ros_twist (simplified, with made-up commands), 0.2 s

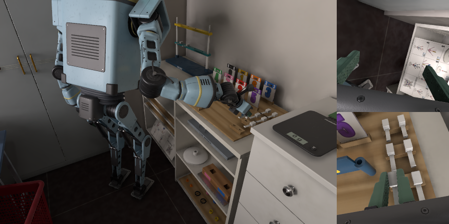R 61 -738 848, 58 -39 -71, -56 -83 0, 15. L 132 298 441, 55 -22 -80, 66 -48 58, 110. Base. Camera -882 -819 1435, 74 39 -55, 45 -89 -3

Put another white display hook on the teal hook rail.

right_twist: {linear: {x: 0.029, y: 0.029, z: 0.034}, angular: {x: 0.00, y: 0.00, z: 0.00}}
right_gripper: {position: 0.000}
left_twist: {linear: {x: 0.000, y: 0.000, z: 0.000}, angular: {x: 0.00, y: 0.00, z: 0.00}}
left_gripper: {position: 0.110}
cmd_vel: {linear: {x: 0.000, y: 0.000}, angular: {z: 0.00}}
